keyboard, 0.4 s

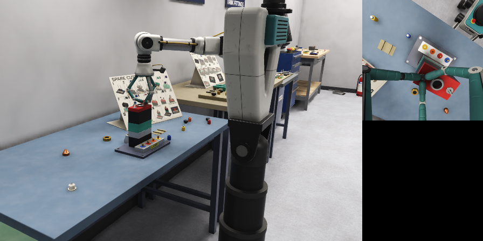R -156 367 1407, 0 100 0, -49 1 -87, 11, tips 0 -11 167, 11 7 168, -10 5 168. Base. Camera 548, 1 29 96, 100 -3 0

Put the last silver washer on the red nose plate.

> f6 x11
